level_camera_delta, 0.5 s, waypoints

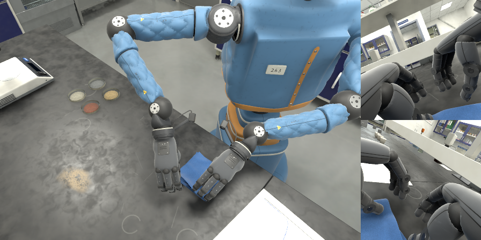R -16 695 369, 20 95 -25, -7 -24 -97, 31, tips 17 23 124, 26 70 125, 6 70 125, -15 71 121. L 56 690 350, -54 80 -26, 41 52 75, 30, tips 17 -23 123, 26 -70 124, 6 -70 124, -15 -70 121. Camera 738, -1 75 66, 100 1 0

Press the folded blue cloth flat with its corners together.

R500506498500501500501t500500500i500500500m500500500r500500500 L499504499500500500499t500500500i500500500m500500500r500500500
